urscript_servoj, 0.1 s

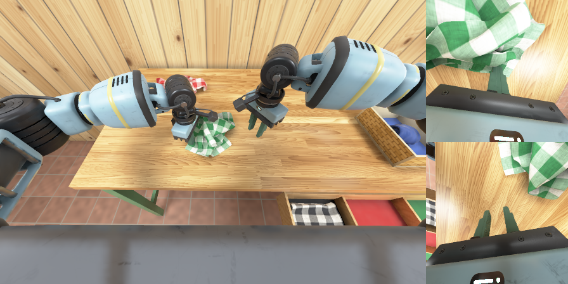R joints 122 34 -92 102 -89 88 -57, 509 -142 883, 0 0 -100, 82 57 0, 28. L joints 111 25 -89 96 -99 88 -36, 511 84 815, 0 0 -100, -96 28 0, 0. Torso joints 358. Base. Head 0 55. Camera 203 0 1248, 57 0 -82, 0 -100 0
servoj([2.1369, 0.5985, -1.6109, 1.7792, -1.5480, 1.5429, -1.0029]) # right
rq_move(190) # right
servoj([1.9355, 0.4331, -1.5483, 1.6710, -1.7258, 1.5374, -0.6207]) # left
rq_move(255) # left
set_torso([0.358])
set_base([0.000, 0.000, 0.0000])
set_head([0.0013, 0.9601])

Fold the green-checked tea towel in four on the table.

servoj([2.1368, 0.5982, -1.6108, 1.7784, -1.5479, 1.5427, -1.0036]) # right
servoj([1.9349, 0.4121, -1.5483, 1.6439, -1.7271, 1.5355, -0.6276]) # left
set_base([0.000, 0.000, -0.0001])
